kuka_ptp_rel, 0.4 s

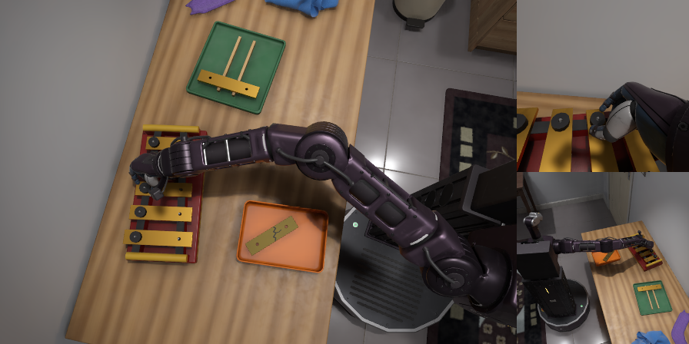R joints 50 117 -89 59 113 -27 56, 140 -802 84, 45 -10 -89, -21 -98 0, 17, tips 13 19 104, 13 60 106, 5 36 61, -8 34 54, -18 32 48. Torso joints 481. Base. Camera 195 -477 892, -23 -10 -97, -38 93 -1

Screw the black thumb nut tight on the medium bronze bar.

PTP_REL {A1 3.05, A2 -0.61, A3 -0.28, A4 -1.95, A5 1.47, A6 -1.75, A7 -6.11}
